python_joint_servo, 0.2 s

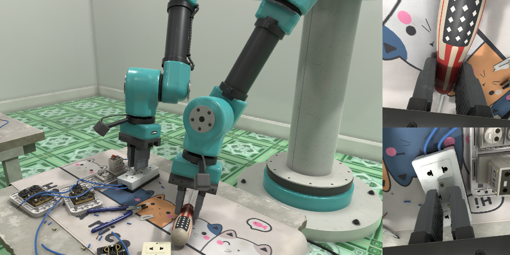R joints 3 108 51 -57 22 41, 703 -109 336, 13 2 -99, 14 -99 0, 13. L joints 4 113 45 -75 18 104, 714 89 307, 25 -2 -97, 60 -78 17, 26. Camera 1073 484 660, -64 -70 -32, -74 67 1
right.servo_j([0.058, 1.881, 0.887, -0.996, 0.377, 0.710])
right.gripper.move(0.013)
left.servo_j([0.077, 1.978, 0.791, -1.317, 0.308, 1.814])
left.gripper.move(0.026)

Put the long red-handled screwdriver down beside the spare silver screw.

left.servo_j([0.076, 1.984, 0.783, -1.310, 0.308, 1.808])
left.gripper.move(0.045)
